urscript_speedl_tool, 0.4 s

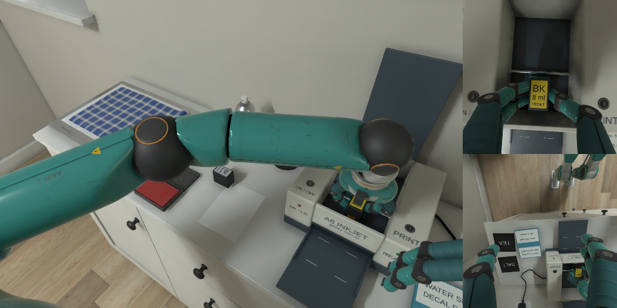R 229 349 108, 0 100 0, -81 0 58, 126, tips 0 -75 146, 12 74 147, -12 74 147. L 227 504 361, 18 94 29, 82 2 -58, 24, tips 0 19 145, 12 -22 146, -12 -22 146. Camera 1422, -4 70 71, 100 5 0

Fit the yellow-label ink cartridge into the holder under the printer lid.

speedl(in_tool([0.000, 0.000, 0.000, 0.00, 0.00, 0.00]), a=5) # right
rq_move(0) # right
set_thumb([0.000, 0.000, 0.000]) # right
set_index([0.000, 0.000, 0.000]) # right
set_middle([0.000, 0.000, 0.000]) # right
speedl(in_tool([-0.006, 0.002, 0.014, 0.00, 0.00, 0.00]), a=5) # left
rq_move(236) # left
set_thumb([0.000, 0.000, 0.000]) # left
set_index([0.000, 0.000, 0.000]) # left
set_middle([0.000, 0.000, 0.000]) # left
